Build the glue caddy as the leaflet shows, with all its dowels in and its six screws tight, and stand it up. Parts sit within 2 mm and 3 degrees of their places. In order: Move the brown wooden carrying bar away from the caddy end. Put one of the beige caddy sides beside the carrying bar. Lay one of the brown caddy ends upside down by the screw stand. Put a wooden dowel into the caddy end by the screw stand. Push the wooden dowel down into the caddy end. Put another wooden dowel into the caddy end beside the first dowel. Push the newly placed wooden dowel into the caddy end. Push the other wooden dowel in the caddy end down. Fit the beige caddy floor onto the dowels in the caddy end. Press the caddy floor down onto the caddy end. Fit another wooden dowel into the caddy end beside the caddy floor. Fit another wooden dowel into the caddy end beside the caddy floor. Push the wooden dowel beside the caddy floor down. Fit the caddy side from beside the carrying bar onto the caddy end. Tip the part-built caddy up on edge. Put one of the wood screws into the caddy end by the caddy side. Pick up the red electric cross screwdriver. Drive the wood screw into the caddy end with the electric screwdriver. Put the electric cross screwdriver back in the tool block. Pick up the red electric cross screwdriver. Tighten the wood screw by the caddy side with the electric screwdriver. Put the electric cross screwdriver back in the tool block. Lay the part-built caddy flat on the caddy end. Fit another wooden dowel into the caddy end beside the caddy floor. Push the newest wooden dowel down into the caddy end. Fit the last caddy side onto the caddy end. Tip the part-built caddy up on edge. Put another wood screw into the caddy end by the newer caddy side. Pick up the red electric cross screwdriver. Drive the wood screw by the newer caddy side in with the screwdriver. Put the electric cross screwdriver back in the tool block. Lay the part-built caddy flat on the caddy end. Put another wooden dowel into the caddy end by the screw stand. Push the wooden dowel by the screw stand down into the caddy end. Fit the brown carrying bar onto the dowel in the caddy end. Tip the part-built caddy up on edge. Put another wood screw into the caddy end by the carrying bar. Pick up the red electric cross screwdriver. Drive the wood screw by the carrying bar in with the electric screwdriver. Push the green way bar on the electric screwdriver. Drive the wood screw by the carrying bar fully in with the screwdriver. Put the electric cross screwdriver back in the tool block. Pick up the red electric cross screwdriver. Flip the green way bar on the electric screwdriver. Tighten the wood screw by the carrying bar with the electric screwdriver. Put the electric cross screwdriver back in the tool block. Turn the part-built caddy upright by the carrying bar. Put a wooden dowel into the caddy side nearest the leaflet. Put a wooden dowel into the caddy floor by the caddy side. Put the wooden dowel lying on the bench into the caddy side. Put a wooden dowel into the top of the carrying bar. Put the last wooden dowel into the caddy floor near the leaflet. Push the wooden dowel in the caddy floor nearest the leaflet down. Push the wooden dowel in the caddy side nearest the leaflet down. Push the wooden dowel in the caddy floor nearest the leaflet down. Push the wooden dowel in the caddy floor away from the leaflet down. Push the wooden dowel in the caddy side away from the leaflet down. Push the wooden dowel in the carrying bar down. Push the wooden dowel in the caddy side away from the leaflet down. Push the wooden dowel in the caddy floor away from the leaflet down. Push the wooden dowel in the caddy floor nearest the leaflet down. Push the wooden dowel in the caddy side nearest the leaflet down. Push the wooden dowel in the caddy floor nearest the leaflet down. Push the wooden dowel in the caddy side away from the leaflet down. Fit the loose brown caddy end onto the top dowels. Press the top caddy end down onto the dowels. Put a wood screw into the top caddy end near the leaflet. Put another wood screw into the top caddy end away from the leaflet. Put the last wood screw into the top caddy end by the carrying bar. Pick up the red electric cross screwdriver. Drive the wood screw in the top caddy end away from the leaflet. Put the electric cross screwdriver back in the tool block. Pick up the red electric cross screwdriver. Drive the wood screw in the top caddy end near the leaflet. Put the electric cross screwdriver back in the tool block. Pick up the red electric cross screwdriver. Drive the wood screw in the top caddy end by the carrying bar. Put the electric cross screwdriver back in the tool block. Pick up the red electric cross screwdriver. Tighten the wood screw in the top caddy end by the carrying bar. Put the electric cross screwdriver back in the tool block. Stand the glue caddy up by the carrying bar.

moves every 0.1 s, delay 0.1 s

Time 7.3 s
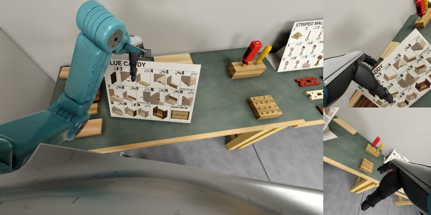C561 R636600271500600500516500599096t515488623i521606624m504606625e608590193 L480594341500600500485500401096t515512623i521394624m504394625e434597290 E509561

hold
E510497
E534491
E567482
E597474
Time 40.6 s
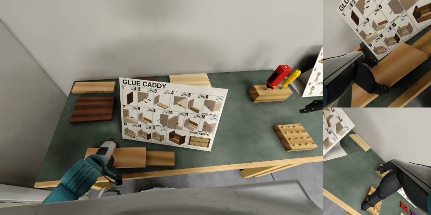C555 R621598301500600500492500600096t515488623i521606624m504606625e614585216 L456649292500600500502500400073t515495625i521407627m504406625e413606210 E495555

L543500503
L544500502500502499500e533511511
L542500502e530508513
L533503502500501500500e519505514
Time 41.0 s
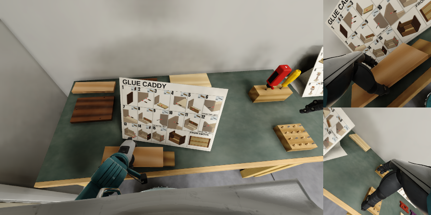C555 R621598301500600500492500600096t515488623i521606624m504606625e614585216 L474649293500600500500500400073t515495625i521407627m504406625e428611214 E495555

L522506501500501500500e507503514
L512508501e501502509
L505508500e500501504
L502504500
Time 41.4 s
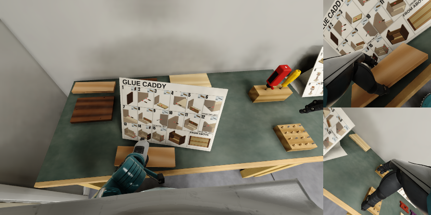C555 R621598301500600500492500600096t515488623i521606624m504606625e614585216 L483652293500600500499500400073t515495625i521407627m504406625e430612218 E495555

hold
hold
hold
L500504500
L500507499
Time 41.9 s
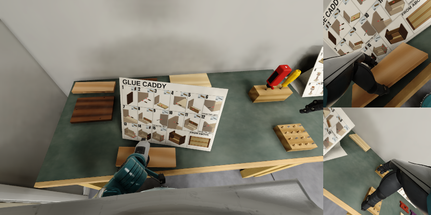C555 R621598301500600500492500600096t515488623i521606624m504606625e614585216 L483653293500600500499500400073t515495625i521407627m504406625e430612218 E495555

L500505499
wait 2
L500503499t501481499i499510501m501508500
Lt500499500i500500501m500500501
Lt500501500i500499500m500499500
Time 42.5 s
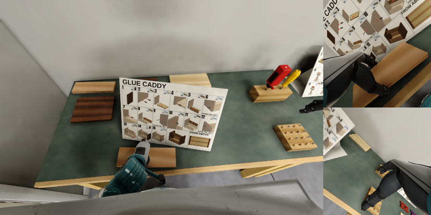C555 R621598301500600500492500600096t515488623i521606624m504606625e614585216 L483655293500600500499500400074t515495625i521406626m504406625e430612218 E495555

Lt500501500i500499500m500499500
Lt500501500i500499500m500498499
Lt500502500i500498500m500498500
Lt500512500i500493499m500492500
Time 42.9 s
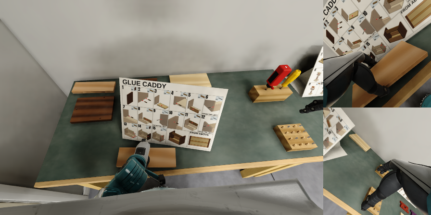C555 R621598301500600500492500600096t515488623i521606624m504606625e614585216 L483655293500600500499500400079t515498625i521403626m504403625e430612218 E495555

Lt500515498i500491497m500491500
Li500494498
Lt501504499
hold
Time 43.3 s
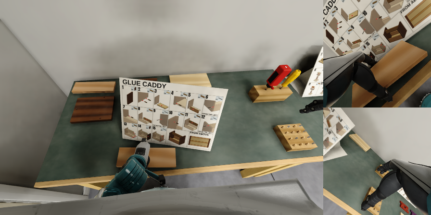C555 R621598301500600500492500600096t515488623i521606624m504606625e614585216 L483655293500600500499500400096t515512623i521397625m504394625e430612218 E495555

hold
hold
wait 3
L498491501
L495481502
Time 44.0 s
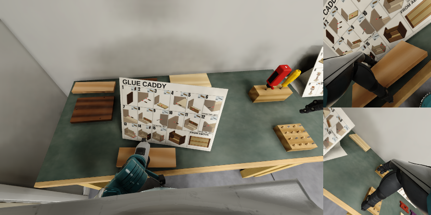C555 R621598301500600500492500600096t515488623i521606624m504606625e614585216 L483654293500600500499500400096t516512623i521397625m504394625e430612218 E495555

L488476504500502500500
L480477506500503500500
L469483508500505500500
L461489509499507500500
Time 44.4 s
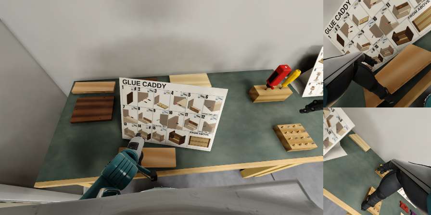C555 R621598301500600500492500600096t515488623i521606624m504606625e614585216 L474645296500600500494500400096t516512623i521397625m504394625e422610220 E495555

L458492510500508500500
L458493511500508500500
L459494511500507500500e456479508
L459495511500507500500
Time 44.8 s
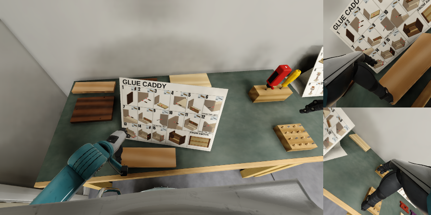C555 R621598301500600500492500600096t515488623i521606624m504606625e614585216 L457642300500600500482500402096t516512623i521397625m504394625e404603222 E495555

L458496511500508500500
L458496511500508500500
L458494511500507500500
L460493512500508500500
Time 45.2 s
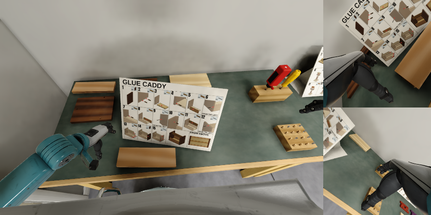C555 R621598301500600500492500600096t515488623i521606624m504606625e614585216 L438640305500600500471500404096t516512623i521397625m504394625e387591224 E495555

L464491517500510500500
L469488523500512500500
L473485526499514500500
L474483527499516500500
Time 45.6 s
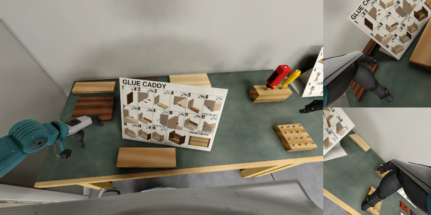C555 R621598301500600500492500600096t515488623i521606624m504606625e614585216 L425635314500600499455499411096t516512623i521397625m504394625e376578232 E495555

L473484528500516500500
L473486529500516499500
L477488525500514499500
L482488520500511500500
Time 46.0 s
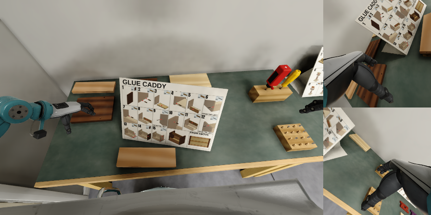C555 R621598301500600500492500600096t515488623i521606624m504606625e614585216 L414629325500600499437499422096t516512623i521397625m504394625e374574239 E495555

L487491513500507500500
L492495508500505500500
L496498504
hold
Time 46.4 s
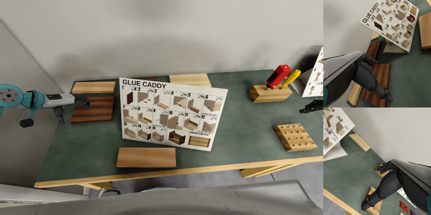C555 R621598301500600500492500600096t515488623i521606624m504606625e614585216 L409626330500600499429500429096t516512623i521397625m504394625e376574246 E495555

hold
hold
hold
L498500502500497500500
L497499504500494500500
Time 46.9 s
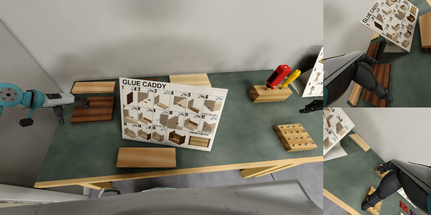C555 R621598301500600500492500600096t515488623i521606624m504606625e614585216 L409626330500600499431499428096t516512623i521397625m504394625e376574246 E495555

L495498506500491500500
L493498507501489500500
L492497508501488500500
L493497507500488500500
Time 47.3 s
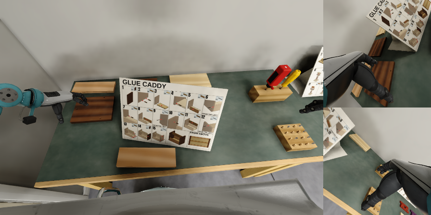C555 R621598301500600500492500600096t515488623i521606624m504606625e614585216 L406625333500600500443500418096t516512623i521397625m504394625e375573245 E495555

L494498507500490500500
L495499506500492500500
L496499504500494500500
L498499502500496500500
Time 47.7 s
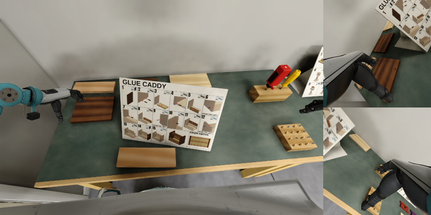C555 R621598301500600500492500600096t515488623i521606624m504606625e614585216 L404624335500600499453500412096t516512623i521397625m504394625e376573246 E495555

L499500501
hold
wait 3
L498500499 B500498500
L495500499 B500495500
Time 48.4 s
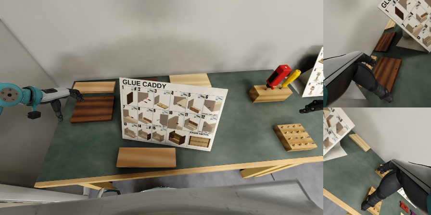C555 R621598301500600500492500600096t515488623i521606624m504606625e614585216 L404624336500600500455500411096t516512623i521397625m504394625e376574246 E495555

L493500499 B501493500
L492499498 B501491500
L489500498 B501489500
L487500498 B501487500
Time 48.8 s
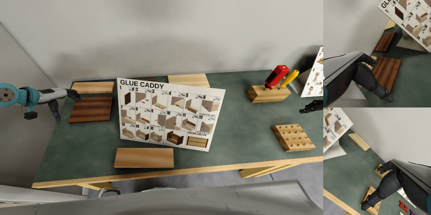C555 R619598298500600500492500600096t515488623i521606624m504606625e611584213 L399624334500600500454500411096t516512623i521397625m504394625e372572244 E495555

L487500497 B502486500
L486500497 B502486500
L485500498 B502486500
L485500497 B501485500
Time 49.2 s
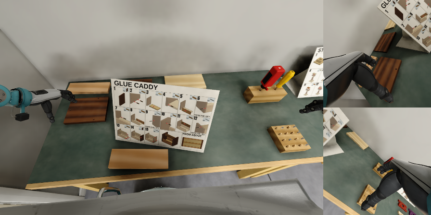C555 R623595306500600500491500600096t515488623i521606624m504606625e617581222 L396620339500600500455500411096t516512623i521397625m504394625e376567248 E495555

L486500497 B501485500
L487500497 B501486500
L487500498 B502488500
L487500498 B502489500
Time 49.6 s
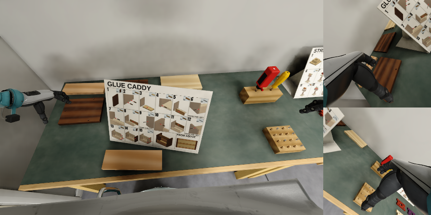C555 R622599301500600500492500600096t515488623i521606624m504606625e615585216 L390624333500600500455500411096t516512623i521397625m504394625e374570242 E495555

L490500498 B501490500
L493500498 B501492500
L495500498 B500495500
B500497500
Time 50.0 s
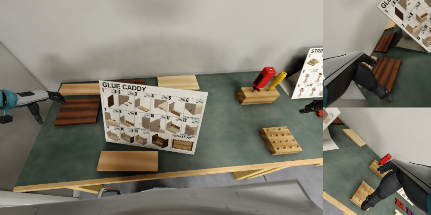C555 R623597302500600500492500600096t515488623i521606624m504606625e616584217 L386623333500600500454500411096t516512623i521397625m504394625e374568242 E495555

hold
L499500500
hold
hold
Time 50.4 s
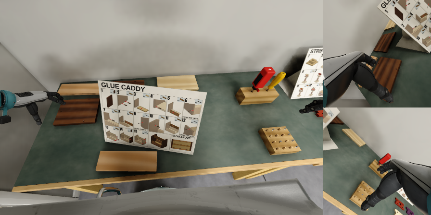C554 R621596301500600500491500600096t515488623i521606624m504606625e614582216 L383622331500600499455500411096t516512623i521397625m504394625e372566241 E495555

hold
hold
R500503500 L500503500
R500509500e499509500 L500509500e501512500
R500517500e500517501 L500518500e501521500
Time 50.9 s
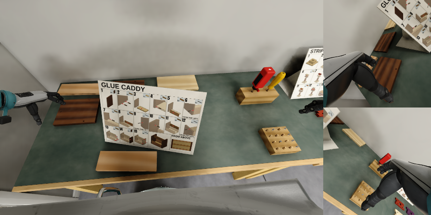C554 R621598301500600500491500600096t515488623i521606624m504606625e614584216 L383623331500600500455500411096t516512623i521397625m504394625e372568241 E495555

R500523501e499522501 L501524500e500526501
R500527501e497523500 L500527501e501527501
R500526500e497523500 L500527500e501526501
R500523499e497522501 L500523500e500523501
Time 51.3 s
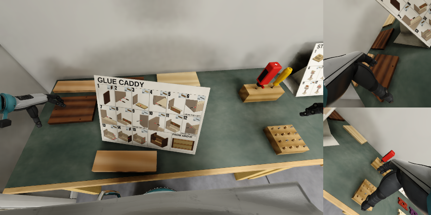C555 R619602299500600500492500600096t515488623i521606624m504606625e612586213 L382628329501600499455500411096t516512623i521397625m504394625e371572238 E495555

R500520500e498520501 L500520500e499520500
R500520500e498519501 L500520500e499520500
R500520500e499519501 L500520500e499520500
R500520500e498520501 L500520500e498520500
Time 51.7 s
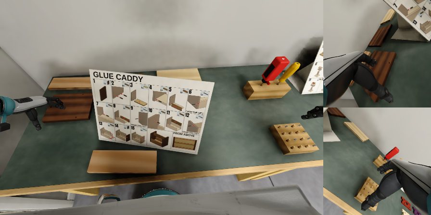C555 R621601295500600500492500600096t515488623i521606624m504606625e612585209 L384627326500600500454500411096t516512623i521397625m504394625e373572235 E495555

R500519500e499520501 L500518500e498519500
R500514500e501518502 L500513500e497517500
Le498510499
R500501499
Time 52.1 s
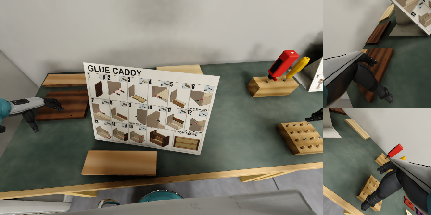C555 R624600297500600500492500600096t515488623i521606624m504606625e615586212 L387626328500600500455500411096t516512623i521397625m504394625e374572236 E495555

hold
hold
hold
L501501506
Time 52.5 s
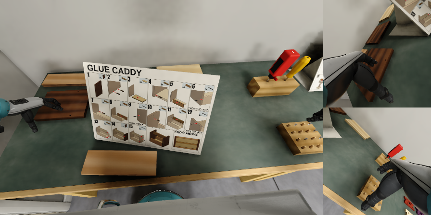C555 R621596287500600500492500600096t515488623i521606624m504606625e612582203 L384622319500600500454500411096t516512623i521397625m504394625e371568228 E495555

L502501513
L503502522500499500500
L503504527
L503504529500498500500
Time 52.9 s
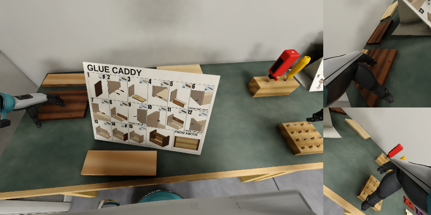C555 R621596287500600500492500600096t515488623i521606624m504606625e612582203 L385622326501600499455500411096t516512623i521397625m504394625e373571233 E495555

L502503528
L502502524501499501500
L502503520501499501500
L502503514
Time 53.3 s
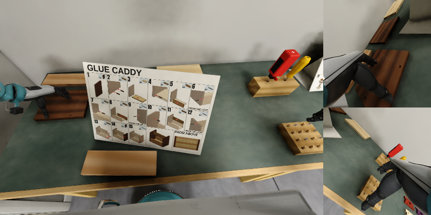C555 R621596287500600500492500600096t515488623i521606624m504606625e612582203 L386624338500600500457500410096t516512623i521397625m504394625e380575247 E495555

L501502509
hold
L500500501
hold
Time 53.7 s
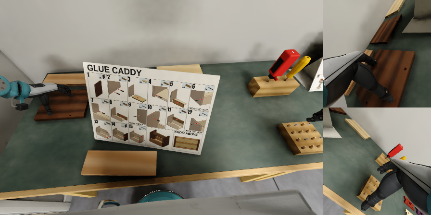C555 R621596287500600500492500600096t515488623i521606624m504606625e611582203 L386624340500600500457500410096t516512623i521397625m504394625e381575249 E495555

hold
L500501500
L500502500
L500503500
L500505501
L500505500
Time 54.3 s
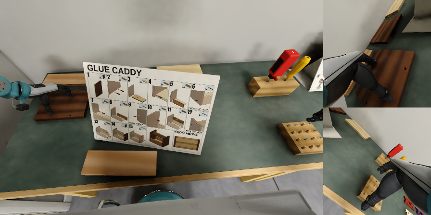C555 R621596287500600500492500600096t515488623i521606624m504606625e612582203 L386625340500600500457500410096t516512623i521397625m504394625e381576249 E495555

L500505499
L500504499
L501504500
L501505500
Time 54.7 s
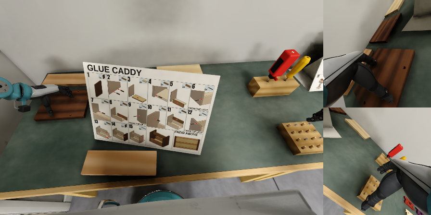C555 R621596287500600500492500600096t515488623i521606624m504606625e611582203 L386626341500600501457500410096t516512623i521397625m504394625e382576249 E495555

L501505500
Lm501499501
hold
hold
L501505495498498500500
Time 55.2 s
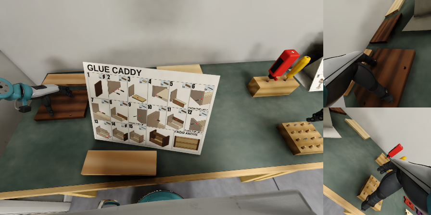C555 R624594292500600500492500600096t515488623i521606624m504606625e614580208 L389624345500600502458501409096t516512623i521397625m504395625e385574253 E495555

L502505491498496500500m500498500
L504504486498493500500
L505503482498491500500
L505504480498491500500m501504501
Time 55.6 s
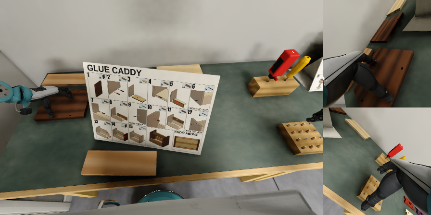C555 R621596287500600500492500600096t515488623i521606624m504606625e611582203 L387627338500600502463502407096t515512623i521397625m504390625e380577245 E495555

L504504480498491500500
L503504480498490500500m501506501
L504503480498490500500m501507502
L503503482498492500500m500508502
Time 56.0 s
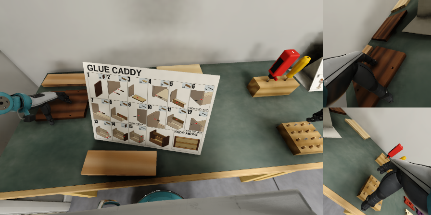C555 R621596287500600500492500600096t515488623i521606624m504606625e611582203 L389627329500600502478502402096t516512623i521396625m505390624e376575233 E495555

L503502486498494500500
L502503490498496500500m500507501
L501503492498497500500m500507501
hold
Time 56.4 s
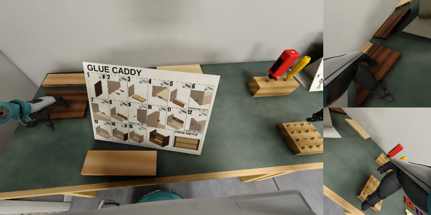C555 R621596287500600500492500600096t515488623i521606624m504606625e611582203 L390627325500600502486502401096t516512623i521396625m504392625e375575229 E495555

hold
hold
L499497499
L497491501498499500500
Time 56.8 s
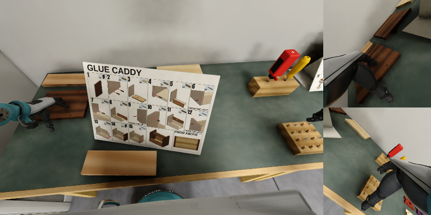C555 R621596287500600500492500600096t515488623i521606624m504606625e611582203 L390627324500600502487502401096t516512623i521396625m504394625e375574228 E495555

L494489510497494500500m499502501
L490492518496489499500m500497500
L486496523496487499500m500496499
L484497524496486499500m500496499
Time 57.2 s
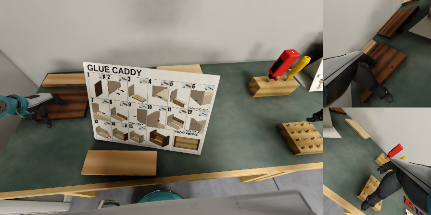C555 R624594292500600500492500600096t515488623i521606624m504606625e614579208 L389621333501600497498497400096t516512623i521396625m504397626e379573240 E495555

L485496524496486500500
L485496523496486500500
L485497523496486500500
L485498524496486500500
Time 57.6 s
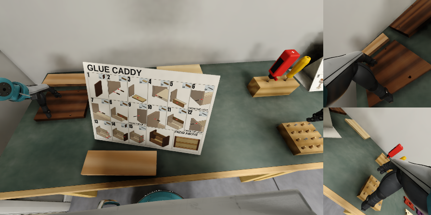C555 R621596287500600500492500600096t515488623i521606624m504606625e612582203 L380621339504599491519490402096t516512623i521396625m504394625e382576249 E495555

L485497525496486500500
L485496524496486500500
L485496523497487500500
L485498522497487500500
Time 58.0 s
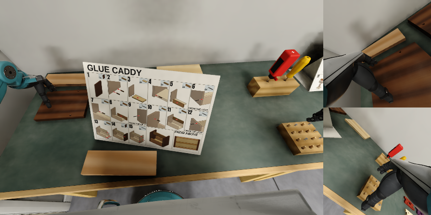C555 R621596287500600500492500600096t515488623i521606624m504606625e612582203 L374620349507599485538484409096t516512623i521396625m504394625e389573263 E495555

L489503515498491500500
L494509508499495500500
L498512503
L499510501
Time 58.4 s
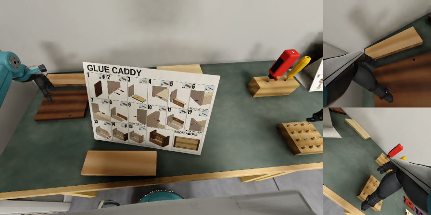C555 R621596287500600500492500600096t515488623i521606624m504606625e611582203 L370622354510598483549480415096t516512623i521396625m504394625e393570271 E495555

L500506500
hold
hold
hold
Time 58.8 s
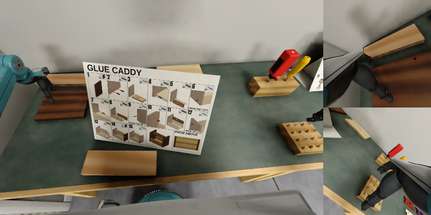C555 R621596287500600500492500600096t515488623i521606624m504606625e612582203 L370624354510598483549481415096t516512623i521396625m504394625e393570271 E495555

L501503500
L501506500
L502508497500499500500
L501508493
L498505490500497500500
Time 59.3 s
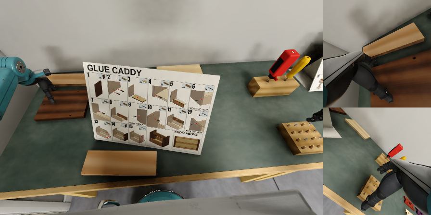C555 R621596287500600500492500600096t515488623i521606624m504606625e611582203 L371627353510598483549481415096t516512623i521396625m504394625e393572269 E495555

L496503487500495500500
L496501485500494500500
L496500483499494500500
L497500484499494500500m499503500
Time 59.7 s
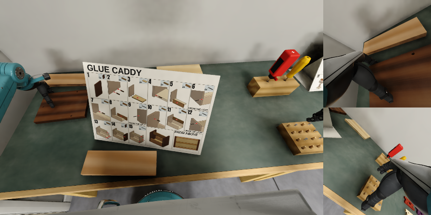C555 R621596287500600500492500600096t515488623i521606624m504606625e611582203 L370628348511598485555481419096t516512623i521396625m504392625e390575263 E495555

L498500484500494500500
L499500485500494500500
L499500485500494500500
L499499485500494500500m500502501
